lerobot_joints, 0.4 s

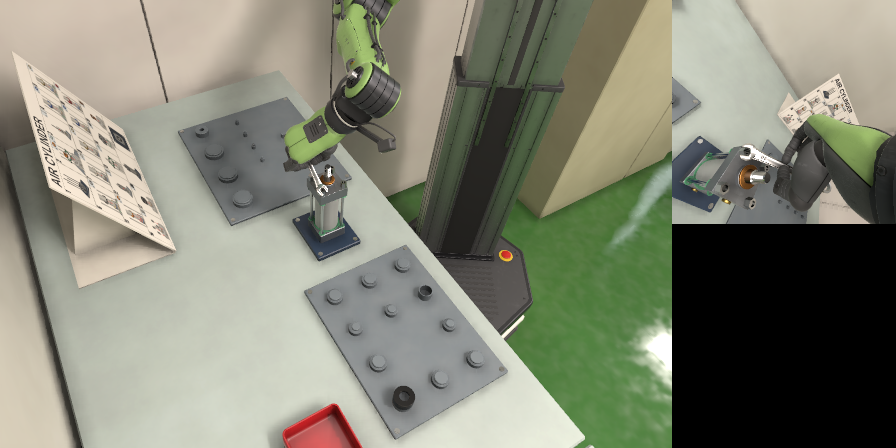R joints -3 38 103 -106 55, 344 -463 181, -43 -10 -90, 43 -90 -11, 0, tips 18 36 107, 19 54 107, 7 45 65, -10 42 58. Torso joints 941. Base. Camera 1066 -390 881, -64 -1 -77, -6 100 3
{"j1.pos": -2.7, "j2.pos": 38.2, "j3.pos": 103.5, "j4.pos": -106.2, "j5.pos": 54.7, "grip.pos": 0, "thumb_x.pos": 18.0, "thumb_y.pos": 35.7, "thumb_z.pos": 106.6, "index_x.pos": 19.1, "index_y.pos": 54.4, "index_z.pos": 107.4, "middle_x.pos": 6.7, "middle_y.pos": 44.7, "middle_z.pos": 64.5, "ring_x.pos": -9.8, "ring_y.pos": 42.0, "ring_z.pos": 57.6, "t1.pos": 940.8, "forward.pos": 0.0, "left.pos": 0.0, "turn_left.pos": 0.0}

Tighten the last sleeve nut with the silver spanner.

{"j1.pos": -0.4, "j2.pos": 37.0, "j3.pos": 101.7, "j4.pos": -111.7, "j5.pos": 60.9, "grip.pos": 0, "thumb_x.pos": 18.4, "thumb_y.pos": 39.9, "thumb_z.pos": 104.4, "index_x.pos": 18.9, "index_y.pos": 52.1, "index_z.pos": 106.1, "middle_x.pos": 6.7, "middle_y.pos": 44.8, "middle_z.pos": 64.5, "ring_x.pos": -9.7, "ring_y.pos": 41.2, "ring_z.pos": 58.2, "t1.pos": 940.9, "forward.pos": 0.0, "left.pos": 0.0, "turn_left.pos": 0.0}
